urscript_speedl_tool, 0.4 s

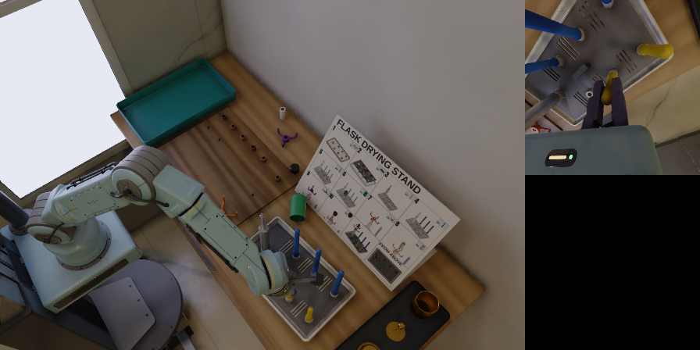R 24 1037 309, 34 94 8, 21 0 -98, 11. Base. Camera 1145, -4 84 54, 100 5 0

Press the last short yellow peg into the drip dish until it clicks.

speedl(in_tool([-0.013, 0.001, 0.035, 0.00, 0.00, 0.00]), a=5)
rq_move(255)
set_base([0.000, 0.000, 0.000])
